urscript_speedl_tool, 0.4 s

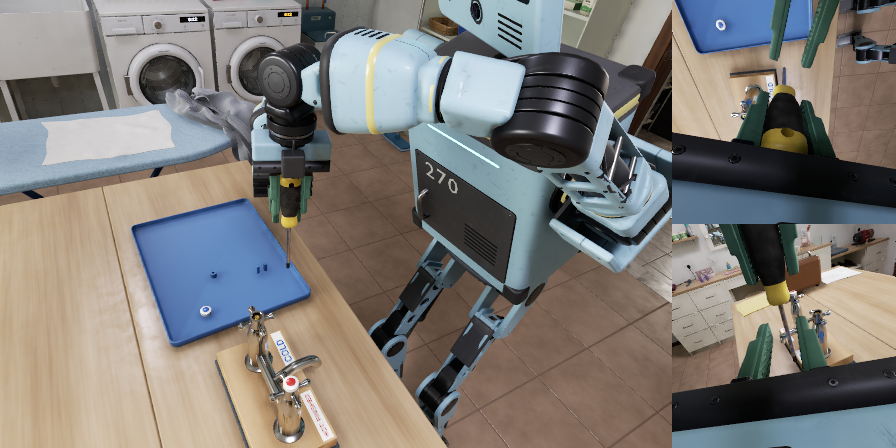R -46 474 605, 16 8 -98, -99 0 -16, 26. L -38 419 561, 0 100 -1, 99 0 17, 32. Base. Camera 1563, 5 63 78, 100 -9 0

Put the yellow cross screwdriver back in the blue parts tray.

speedl(in_tool([0.001, 0.001, 0.067, 0.00, 0.00, 0.00]), a=5) # right
rq_move(194) # right
speedl(in_tool([0.000, 0.000, 0.000, 0.00, 0.00, 0.00]), a=5) # left
rq_move(255) # left
set_base([0.000, 0.000, 0.000])
